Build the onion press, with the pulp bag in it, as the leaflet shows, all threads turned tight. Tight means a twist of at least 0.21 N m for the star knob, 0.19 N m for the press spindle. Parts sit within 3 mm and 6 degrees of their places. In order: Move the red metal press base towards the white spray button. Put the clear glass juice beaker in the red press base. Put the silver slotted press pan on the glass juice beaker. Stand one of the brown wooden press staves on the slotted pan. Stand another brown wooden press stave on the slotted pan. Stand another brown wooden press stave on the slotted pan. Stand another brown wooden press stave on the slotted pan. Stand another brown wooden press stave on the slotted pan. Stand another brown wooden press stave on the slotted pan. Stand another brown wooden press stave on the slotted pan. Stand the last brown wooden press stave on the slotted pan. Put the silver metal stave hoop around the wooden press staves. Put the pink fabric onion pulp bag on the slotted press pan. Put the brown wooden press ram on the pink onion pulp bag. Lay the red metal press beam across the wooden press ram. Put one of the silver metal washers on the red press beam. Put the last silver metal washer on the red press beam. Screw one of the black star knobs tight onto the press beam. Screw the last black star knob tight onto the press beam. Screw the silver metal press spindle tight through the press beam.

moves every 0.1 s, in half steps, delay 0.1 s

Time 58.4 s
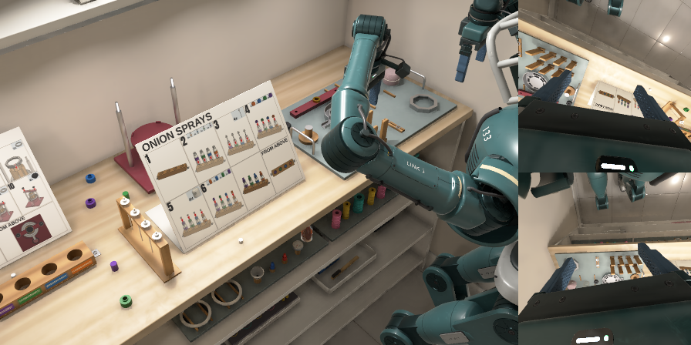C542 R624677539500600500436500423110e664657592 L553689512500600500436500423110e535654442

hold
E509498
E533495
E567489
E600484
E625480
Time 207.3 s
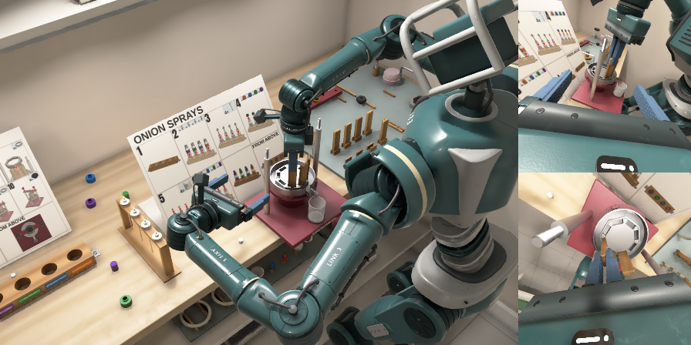C542 R513722503498600502507498600007e575656544 L485712476558520579581500441108e508702381

hold
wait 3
R499502502
R499504502
R500506500
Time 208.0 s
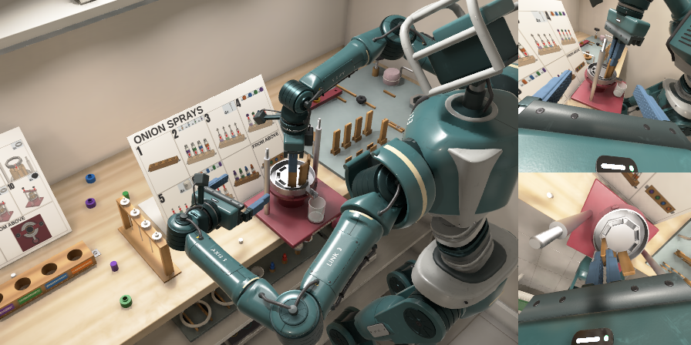C542 R513723504498600502507498600007e575656544 L485712476558520579581500441108e508702381

R500508500
R500508500
R500506500
R500506500
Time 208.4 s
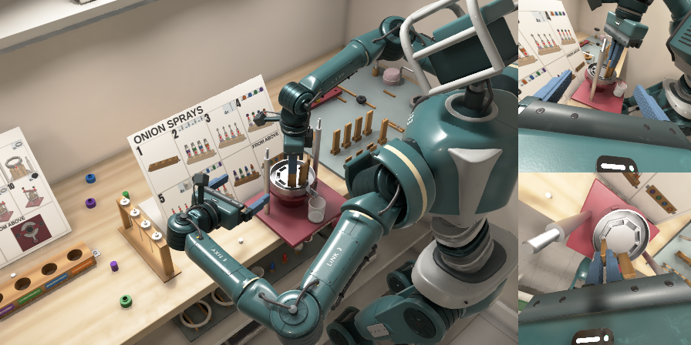C542 R513724504498600502507498600007e575657544 L485712476558520579581500441108e508702381

R500506500
R500508500
hold
hold
R500506500
R500504500
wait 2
R500504500500500500512
hold
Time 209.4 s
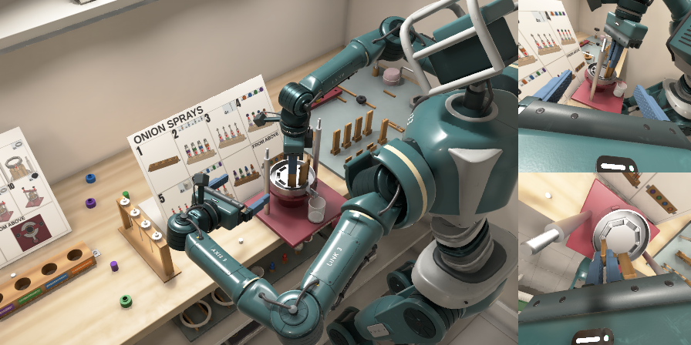C542 R513724504498600502507498600007e575657544 L486712476558520579581500441108e508702381

R500502500
hold
hold
hold
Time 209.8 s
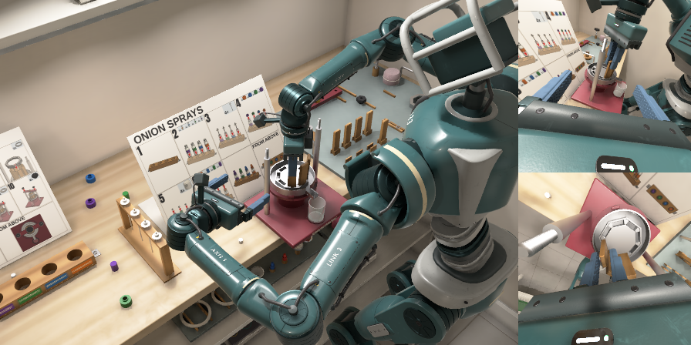C542 R513725504498600502507498600019e575657545 L486712476558520579581500441108e508702381

hold
hold
R500478500
R503456500500500500503
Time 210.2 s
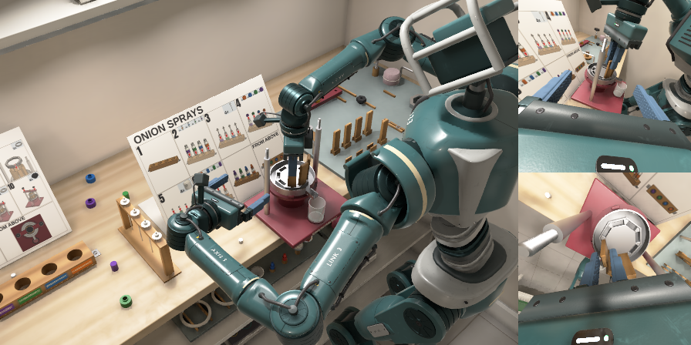C542 R513725504498600502507498600019e575656544 L485712476558520579581500441108e508702381

R507446503
R511450506
R509470505
R503488503
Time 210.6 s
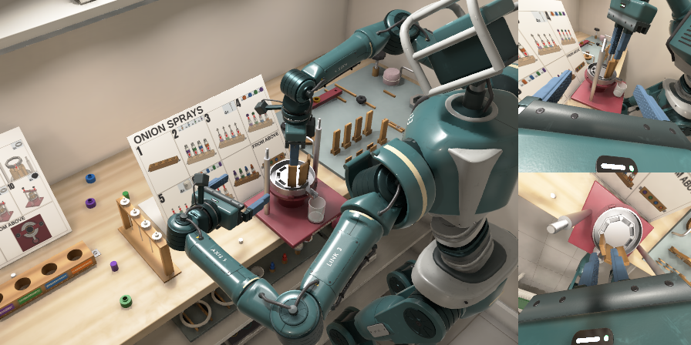C542 R514714504498600502507498600022e578651545 L486712476558520579581500441108e508702381

hold
hold
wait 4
R500502500
hold
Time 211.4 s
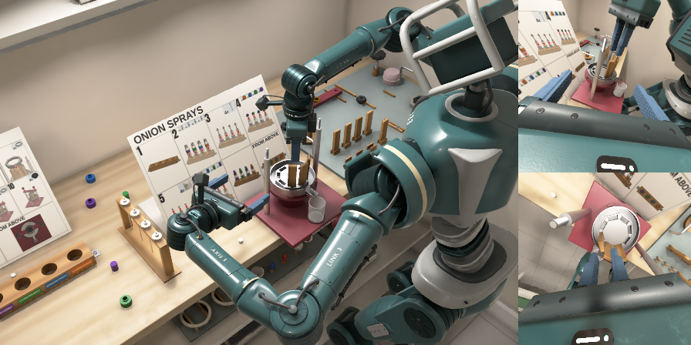C542 R514714505498600502507498600022e578652545 L486712476558520579581500441108e508702381

hold
hold
R518498510500494500500
R535496521498488499505
R549494532498480499500
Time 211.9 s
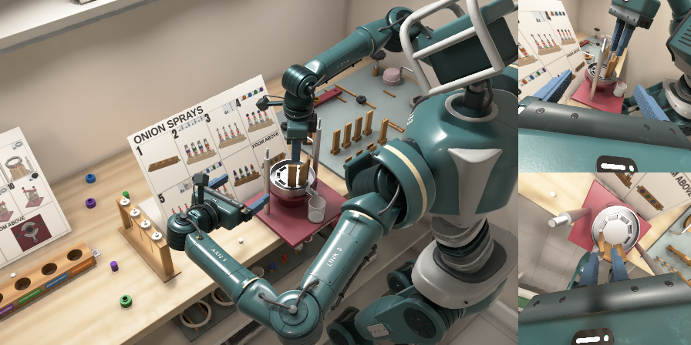C542 R517714506498600502504498600024e580651549 L485712476558520579581500441108e508702381

R555494534498476499500
R562492541498470499500
R566492546498468496500
R564494555498468496500
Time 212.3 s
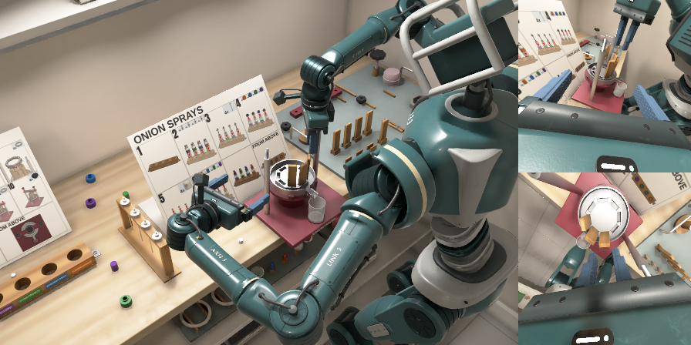C542 R529712514498600500485499599027e590649561 L485712476558520579581500441108e508702381

R560498559500468497503e560500556
R555502565500470497500
R552504576501472498496
R550510574498472499500
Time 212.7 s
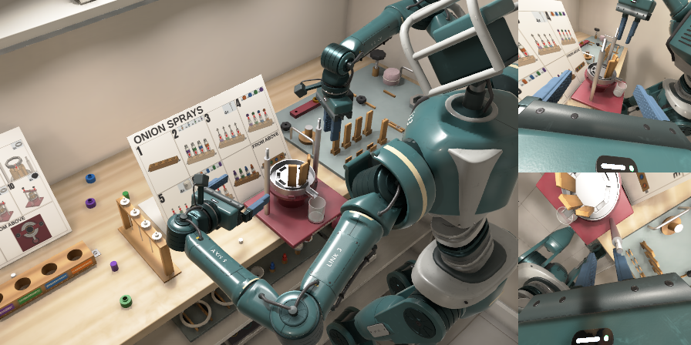C542 R540712524500600500466500594030e599650570 L485712476558520579581500441108e509702381

R550512569500472500500
R552512566501480498500
R556512564501488498500
R559514561500492500500e576512531
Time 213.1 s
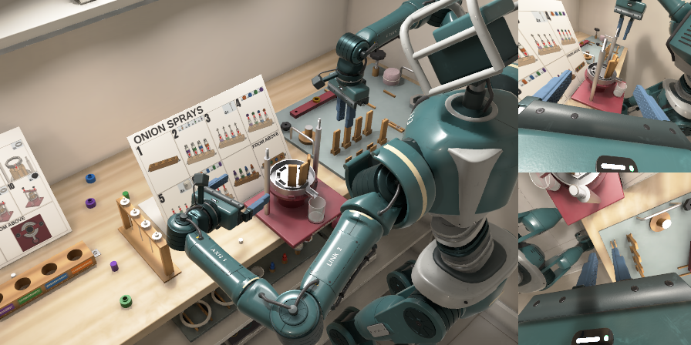C542 R552714541500600500448500585026e618655583 L485712476558520579581500441108e509702381

R561516558500492500500
R563516559501492498500
R563516559500492497500
R563514559500492500500
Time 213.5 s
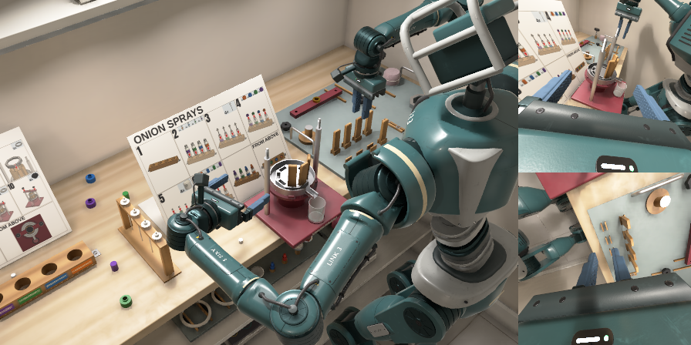C542 R565718554500600500443500582026e635659588 L485712476558520579581500441108e509702381

R566516559500492500500
R563520556501492498500
R555528550501492498503e568520499
R545542539
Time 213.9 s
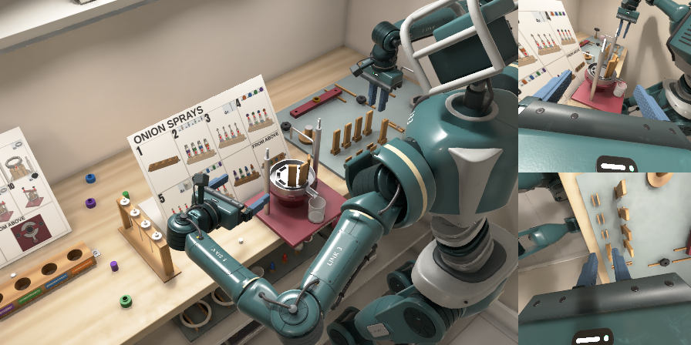C542 R578721566500600500438500579028e652664589 L486712476558520579581500441108e509702381

R533552529500498500494
R523562519
R512562510500500500496
R506556505
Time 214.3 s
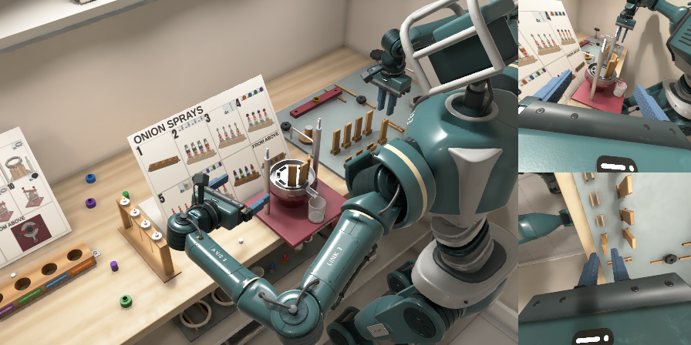C542 R585733571500600500437500577020e658670589 L486712476558520579581500441108e509702381

R503548503
R500528500
R500510500
hold
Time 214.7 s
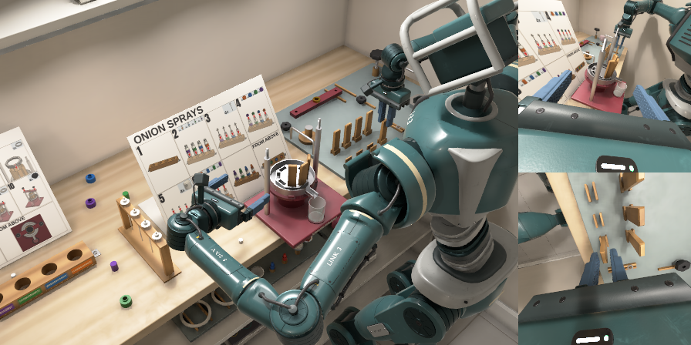C542 R585741572500600500437500578020e658673589 L486712476558520579581500441108e508702381

hold
R500500500
R500500500500500500494
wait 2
R500500500500500500495
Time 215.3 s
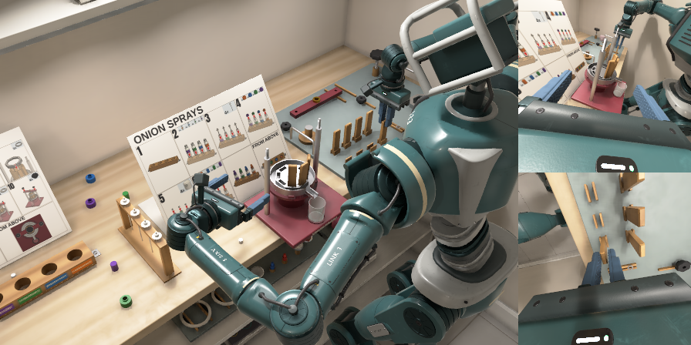C542 R585741572500600500437500577014e658673589 L485712476558520579581500441108e508702381

hold
R500500500500500500497
hold
hold
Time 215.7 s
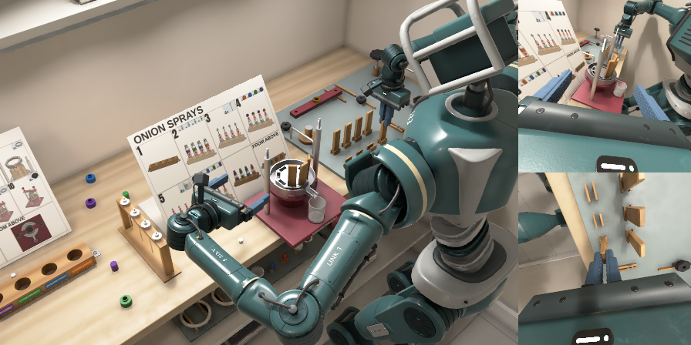C542 R585741572500600500437500577007e658673589 L485712476558520579581500441108e508702381

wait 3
Re500510500
Re502522501
R500496500e503522503
R500480500 Le500500500
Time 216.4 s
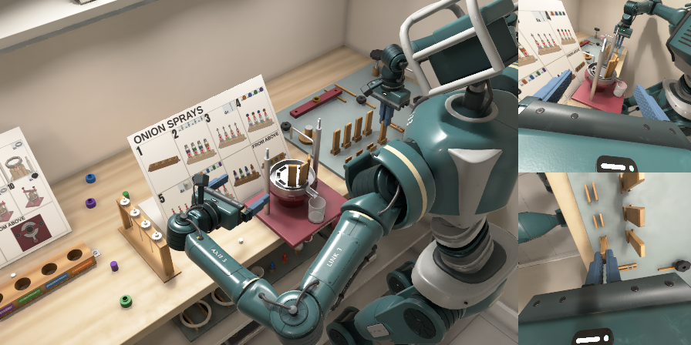C542 R585741572500600500437500577007e658676590 L485712476558520579581500441108e508701381

R500462500e504490498
R500446500500502500500
R497432500502508501500
R495434496502520501500
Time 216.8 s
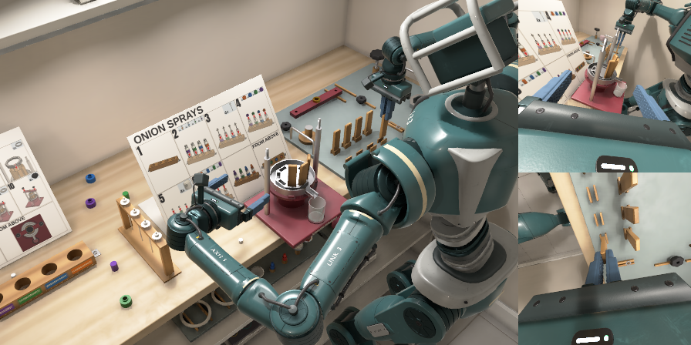C542 R585732572500600500438500578007e659673589 L485712476558520579581500441108e508702381

R489432494503530503500
R480438486503532503500
R470446480502532501500
R456456472500530500500e446464500
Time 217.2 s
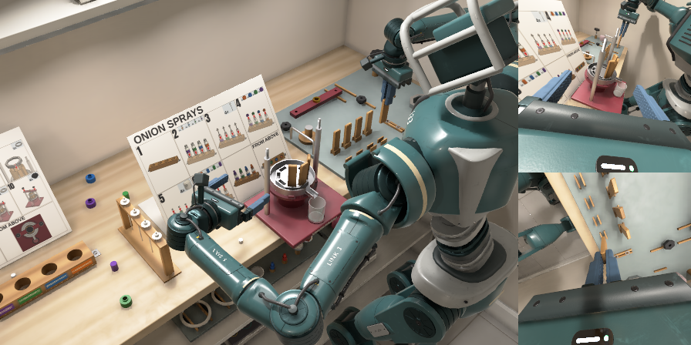C542 R582718570498600502455497589007e654667589 L486712476558520579581500441108e509702381

R441464465499528502500
R432470457499528502500
R427474453499530502500
R427478453499530502500
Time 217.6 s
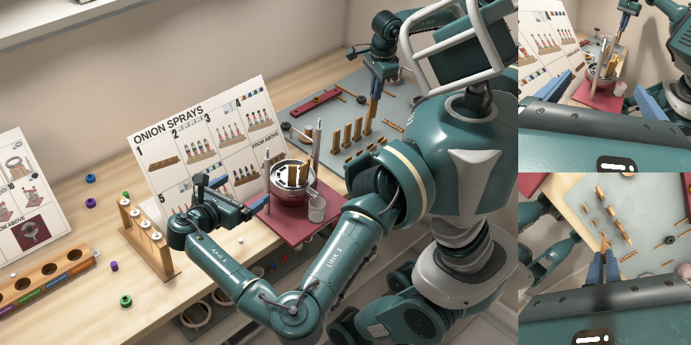C542 R570711562498600502475498597007e638660588 L486712476558520579581500441108e508703381

R429478455500528500500
R427478453500528500500
R429478455500528503500e425470472
R430480459500528503500
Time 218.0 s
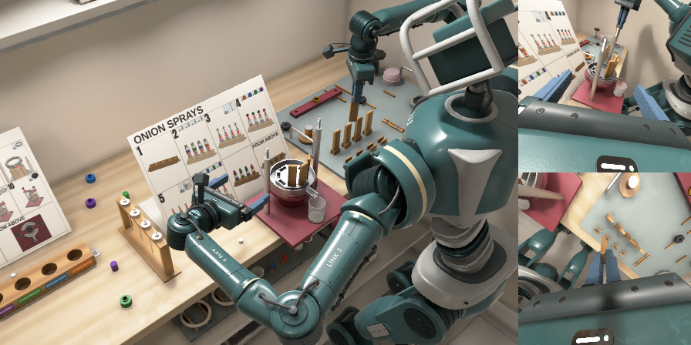C542 R554706552499600502496498600007e621655583 L485712476558520579581500441108e508703381

R435482463499530502500
R440486466499532502500
R444486470499532502500
R447488473499532502500
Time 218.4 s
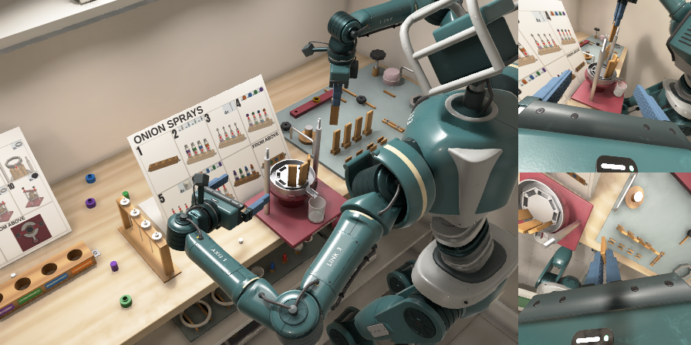C542 R541703544498600502519498598007e607651576 L485712476558520579581500441108e508702381

R449490474499532502500
R449492474500532503500
R448494468500534503500
R449494461499532502500
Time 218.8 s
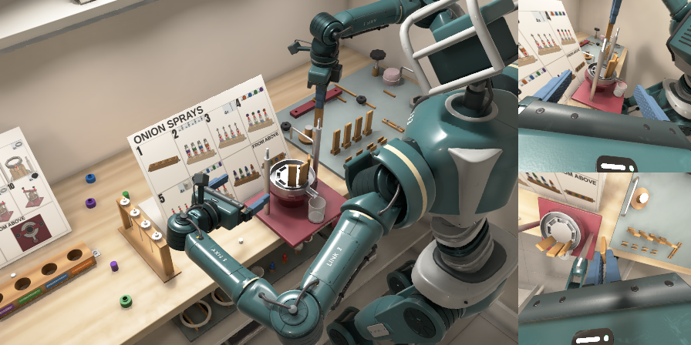C542 R530701539498600502542499591007e597649569 L486712476558520579581500441108e508702381

R451496452499528502500
R453498441500526500500
R453498431500522500500
R453498425500522503500
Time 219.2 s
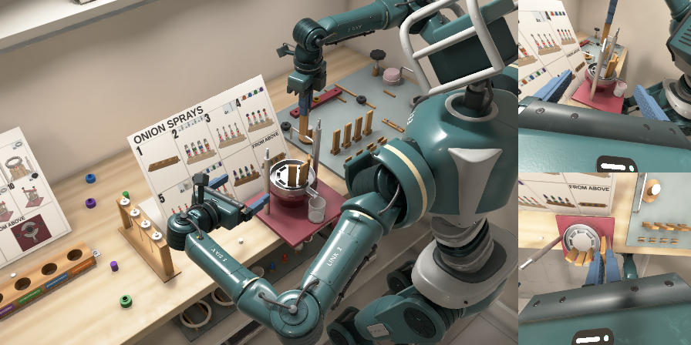C542 R520700528498600502560499580007e587649557 L486712476558520579581500441108e508702381

R454500424500522503500
R457506429499522502500
R464516440499520502500
R473532454499514502500
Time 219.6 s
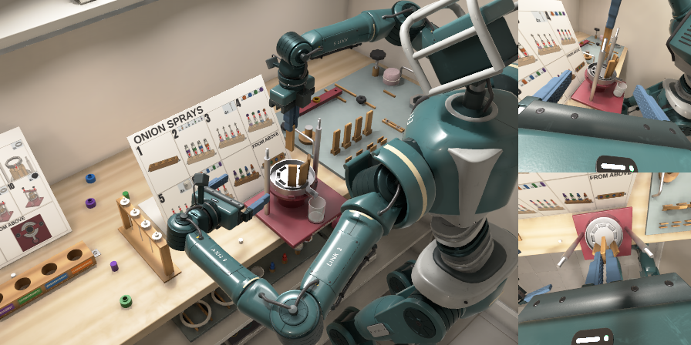C542 R510700512498600502572500570007e578650544 L485712476558520579581500441108e508702381

R480544468500508500500
R489554486500504500500
R495560493
R500558500
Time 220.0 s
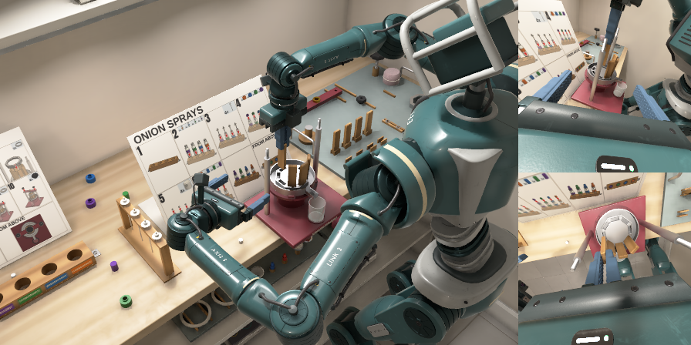C542 R507710507498600502576500565007e574655541 L485712476558520579581500441108e508702381

R502546501
R502526504
R502508501
hold
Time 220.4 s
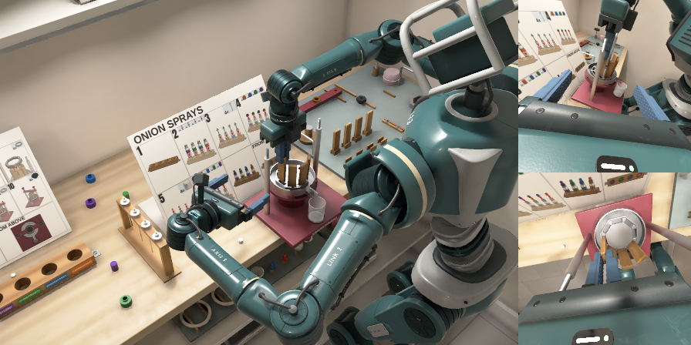C542 R507718507498600502576500565007e574658542 L485712476558520579581500441108e508702381

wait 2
R500500500
hold
R500502500
R501504498
R501506498
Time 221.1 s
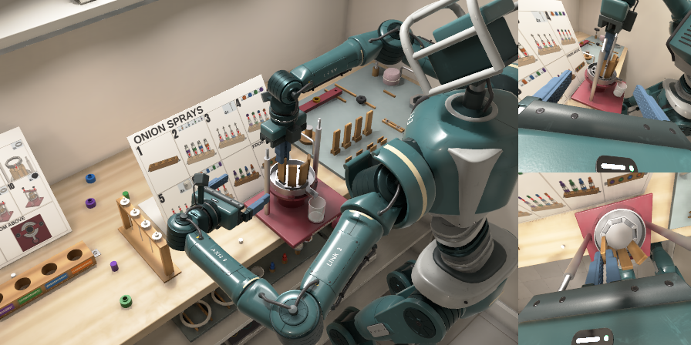C542 R507719507498600502576501565007e574658542 L485712476558520579581500441108e508702381

R501506498
R500506500
R500506500
R500506500
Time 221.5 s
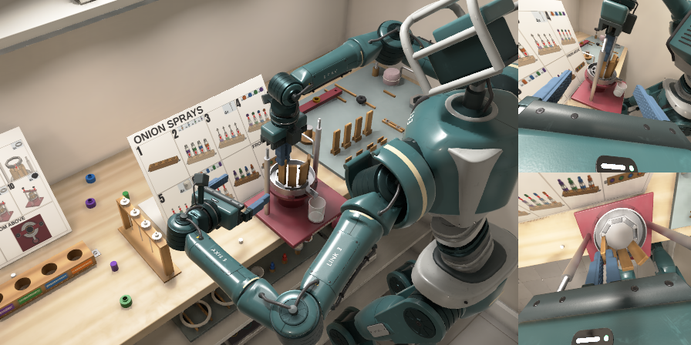C542 R507720507498600502576501565007e573658542 L485712476558520579581500441108e508702381

R500506500
R500506500
R502506501
hold
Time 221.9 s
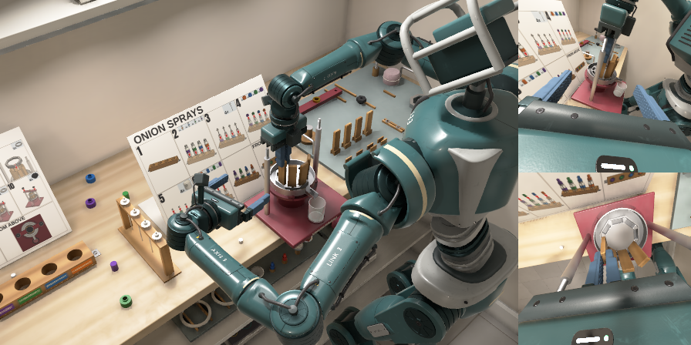C542 R507721507498600502576501565007e573659542 L485712476558520579581500441108e508702381

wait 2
R500502500
R500504500
R500504500
hold
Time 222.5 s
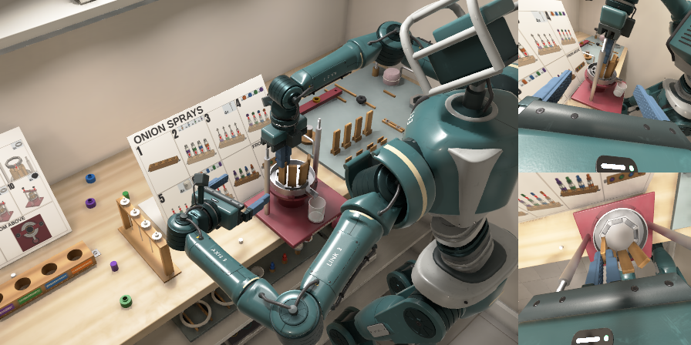C542 R507722507498600502576501565007e573659543 L485712476558520579581500441108e508702381

hold
R500500500500500500512
hold
hold
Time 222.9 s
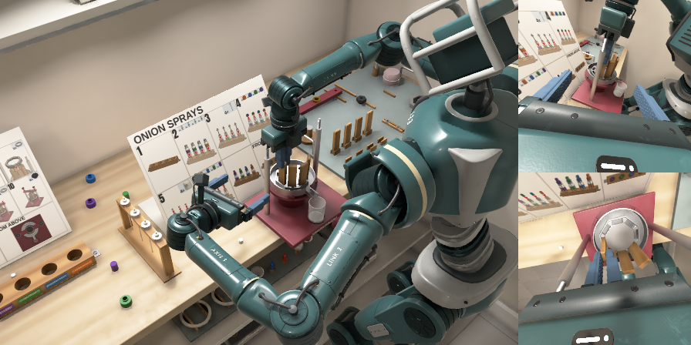C542 R507722507498600502576501565018e573659543 L485712476558520579581500441108e508702381

hold
hold
hold
hold
R500470500
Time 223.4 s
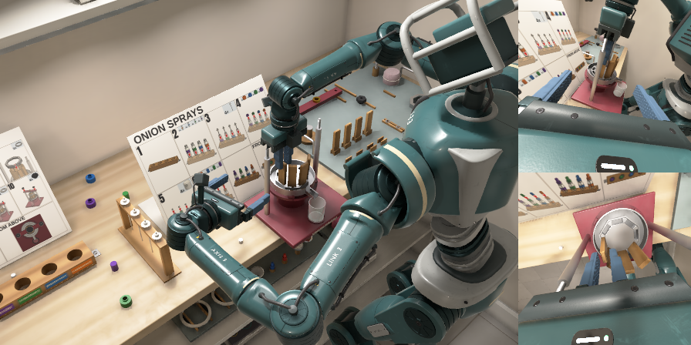C542 R507722507498600502576501565019e573659543 L485712476558520579581500441108e508702381

R501446498500500500504
R501456498
hold
R499500502500500500497
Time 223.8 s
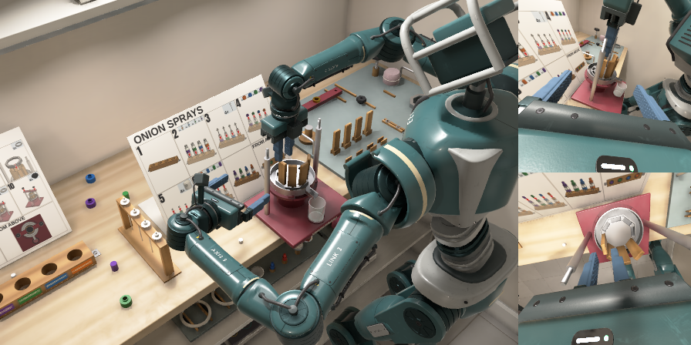C542 R508714506498600502576501565023e574656542 L486712476558520579581500441108e508702381

hold
R500500500
hold
hold
R506496515500494500500
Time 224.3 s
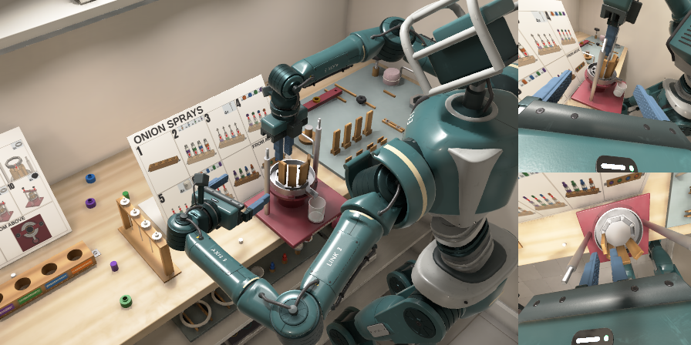C542 R507714506498600502576501565020e574656542 L485712476558520579581500441108e508702381

R513492531498486499503
R518488541498480499500
R520488545498474496500
R523488547498470496500
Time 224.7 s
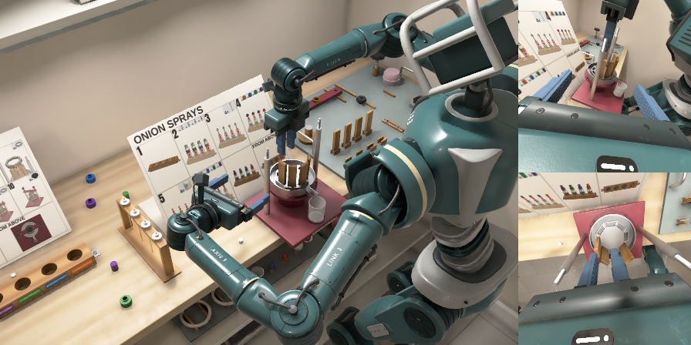C542 R510713513498600501568501573023e578655549 L486712476558520579581500441108e509702381

R525490549497468497500
R525492549498468499500
R525496549500466500505
R525498546500466500500
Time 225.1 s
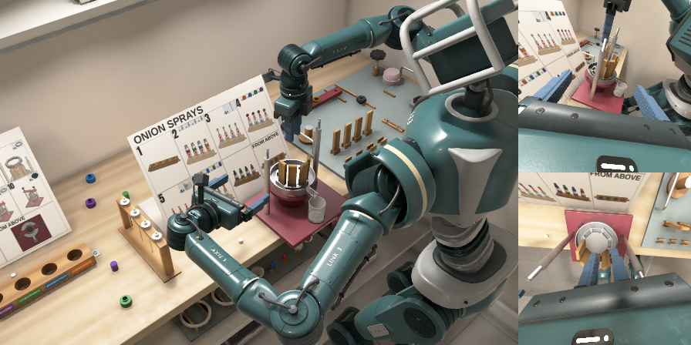C542 R515711523500600499549501587023e584655558 L486712476558520579581500441108e509702381

R526498544501466498500
R526498541501468498497
R524500540500468500500
R525502539500468500500
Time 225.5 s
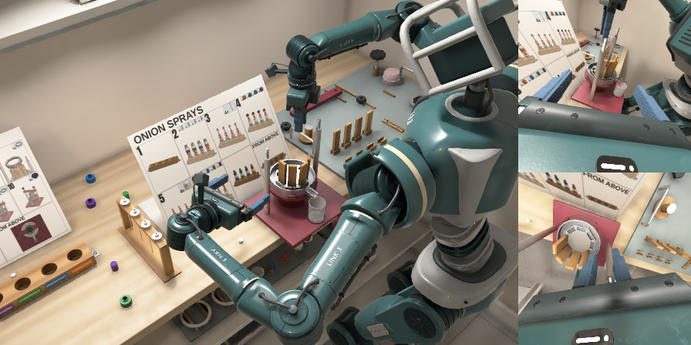C542 R520710532500600500526500596025e590656565 L485712476558520579581500441108e508702381

R528504538500466500500
R531504535500466500500
R530504532500466500500
R532506531500468500504
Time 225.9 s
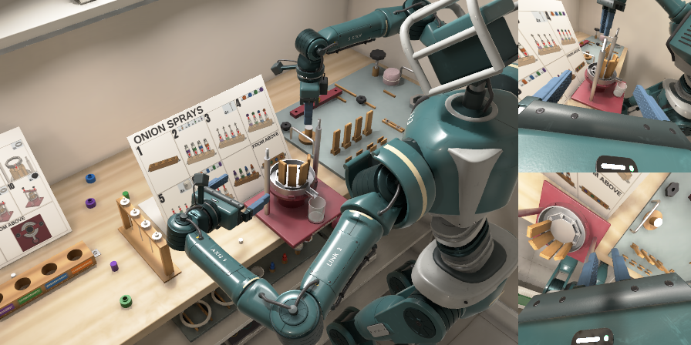C542 R526711540500600499501501600025e596657572 L485712476558520579581500441108e508702381

R532506531501468498500
R532506531501466498497
R530506530500466500500
R529510531500468500500
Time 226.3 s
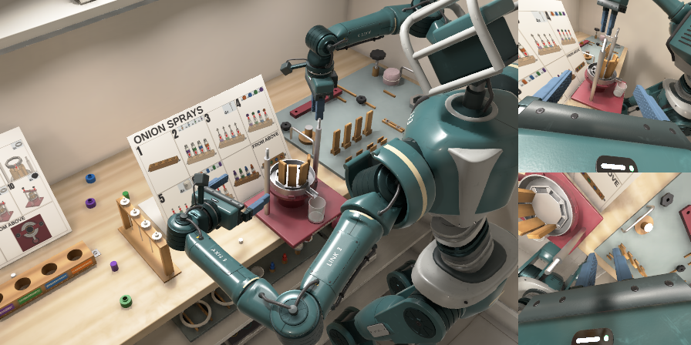C542 R533712546500600500477500597026e603659577 L485712476558520579581500441108e508702381

R532512531500468500500
R533520532498468499500
R535526533498466499500
R535536533501466498500
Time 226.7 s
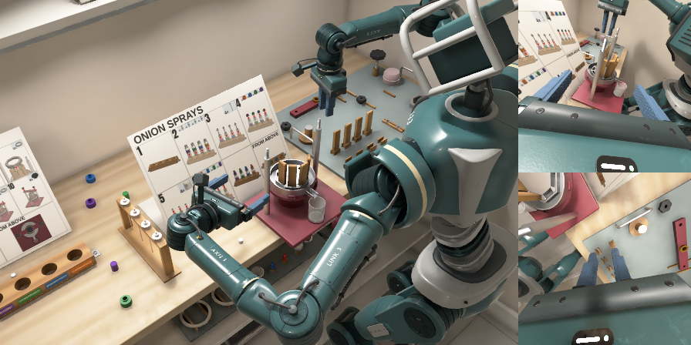C542 R540716553500600499454501589026e611663583 L486712476558520579581500441108e508702381

R532544531501468498503
R527554524500478500500
R520562519500488500496
R517564514500494500500
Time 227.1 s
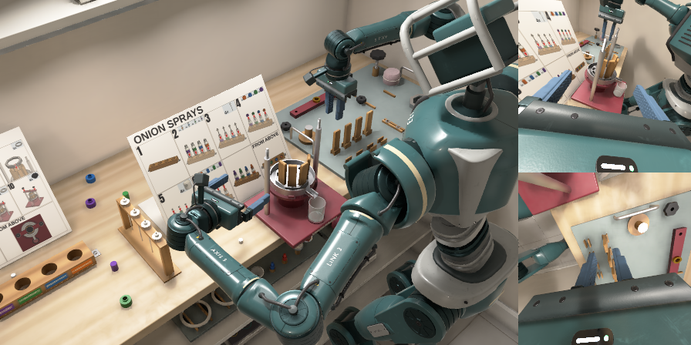C542 R546726559500600500438500578027e617669586 L485712476558520579581500441108e508702381

R511564509500498500497
R506558505
R503550503
R500530500
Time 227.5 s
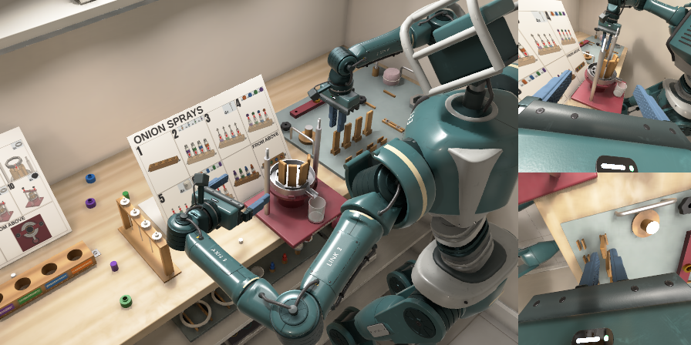C542 R548739561501600500436501577020e618675588 L485712476558520579581500441108e508702381

hold
hold
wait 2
R500500500500500500494
hold
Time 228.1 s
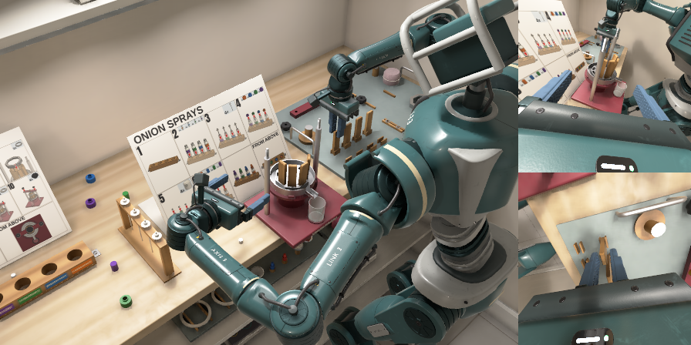C542 R548741561500600500437500577019e618676588 L485712476558520579581500441108e508702381

R500500500500500500495
hold
R500500500500500500497
hold
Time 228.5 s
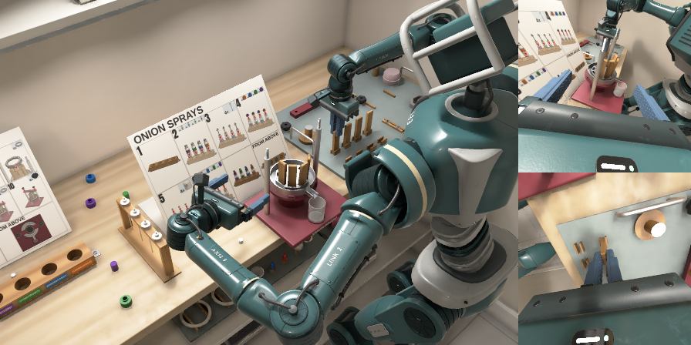C542 R548741561500600500437500577009e618676588 L485712476558520579581500441108e508702381

hold
hold
R500480500500500500497
R500458500
R500444500500504500500
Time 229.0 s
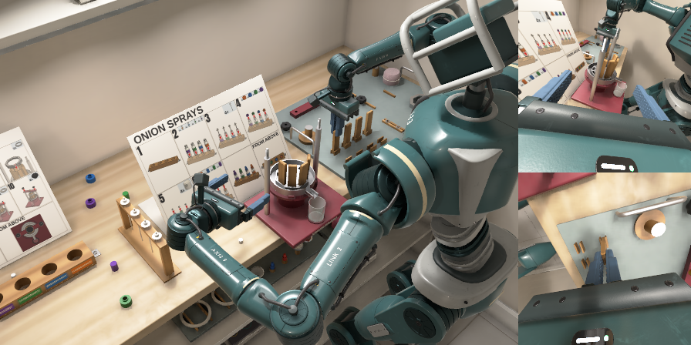C542 R548738561500600500437501577007e618674587 L485712476558520579581500441108e508702381

R500440500502508501500
R498436499502518501500
R497432497503528503500
R494436495503532503500e498458490
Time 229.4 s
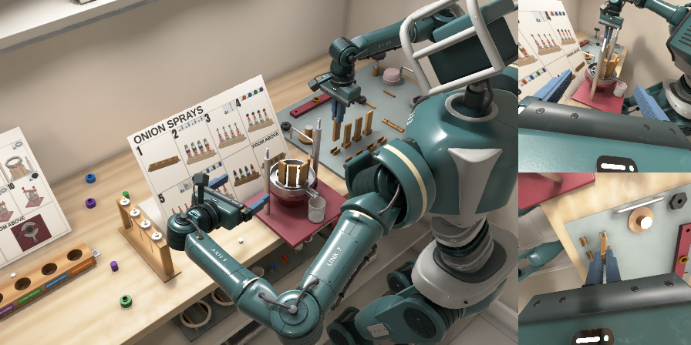C542 R548725561499600501444499583007e619668587 L486712476558520579581500441108e508702381

R492442491502532501500
R489452488500534503500
R489460486499534502500
R487468484500534500500
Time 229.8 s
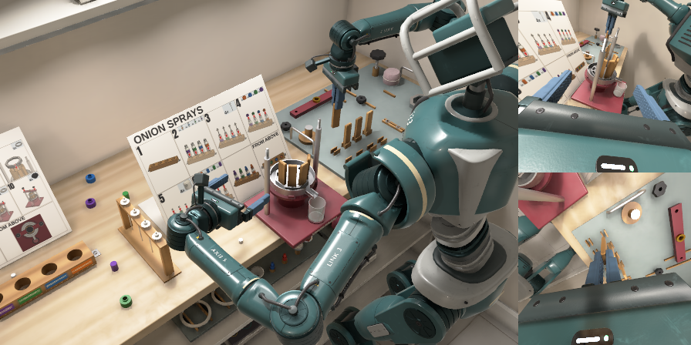C542 R546714559498600502466497594007e617661584 L485712476558520579581500441108e508703381

R484472482500534500500
R484472482499532502500
R485472480499532502500
R484474479499534502500
